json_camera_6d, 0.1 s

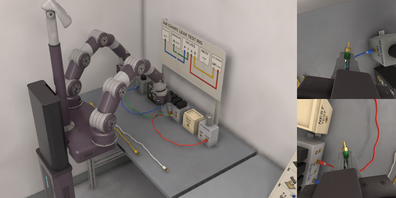R 103 80 2276, 22 88 42, -48 48 -74, 13. L -162 -126 2584, -5 66 75, 98 -10 16, 13. Base. Camera 1438, 0 -83 -55
{"right": {"position": [0.103, 0.080, 2.276], "rotation": [0.851, 0.035, -0.525, -0.475, 0.477, -0.739], "gripper": 0.013}, "left": {"position": [-0.162, -0.126, 2.584], "rotation": [-0.174, -0.744, 0.645, 0.983, -0.096, 0.155], "gripper": 0.013}, "base": [0.000, 0.000, 0.000]}

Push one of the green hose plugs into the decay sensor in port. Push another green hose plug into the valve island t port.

{"right": {"position": [0.097, 0.066, 2.297], "rotation": [0.912, -0.038, -0.408, -0.331, 0.518, -0.788], "gripper": 0.000}, "left": {"position": [-0.136, -0.117, 2.570], "rotation": [-0.018, -0.751, 0.660, 1.000, -0.013, 0.013], "gripper": 0.000}, "base": [0.000, 0.000, 0.000]}
